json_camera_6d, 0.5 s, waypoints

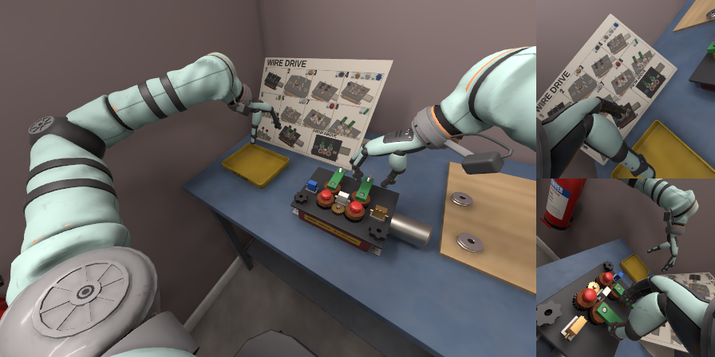R 210 0 361, 13 71 69, -80 -33 50, 34, tips 13 16 105, 20 63 106, 5 63 106. L -6 -133 523, 14 70 70, -72 55 -42, 81, tips 13 10 103, 20 -89 104, 5 -90 105. Base. Camera 415, -13 -70 -70
{"right": {"position": [0.210, 0.000, 0.361], "rotation": [-0.585, 0.621, -0.522, -0.800, -0.335, 0.498], "gripper": 0.034, "thumb": [0.013, 0.016, 0.105], "index": [0.020, 0.063, 0.106], "middle": [0.005, 0.063, 0.106]}, "left": {"position": [-0.006, -0.133, 0.523], "rotation": [0.681, 0.445, -0.581, -0.719, 0.555, -0.418], "gripper": 0.081, "thumb": [0.013, 0.010, 0.103], "index": [0.020, -0.089, 0.104], "middle": [0.005, -0.090, 0.105]}, "base": [0.000, 0.000, 0.000]}

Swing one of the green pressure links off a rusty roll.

{"right": {"position": [0.215, 0.010, 0.392], "rotation": [-0.586, 0.627, -0.514, -0.799, -0.339, 0.497], "gripper": 0.035, "thumb": [0.013, 0.015, 0.105], "index": [0.020, 0.063, 0.105], "middle": [0.005, 0.063, 0.106]}, "left": {"position": [-0.006, -0.132, 0.523], "rotation": [0.681, 0.445, -0.582, -0.720, 0.554, -0.418], "gripper": 0.081, "thumb": [0.013, 0.010, 0.103], "index": [0.020, -0.089, 0.104], "middle": [0.005, -0.090, 0.105]}, "base": [0.000, 0.000, 0.000]}
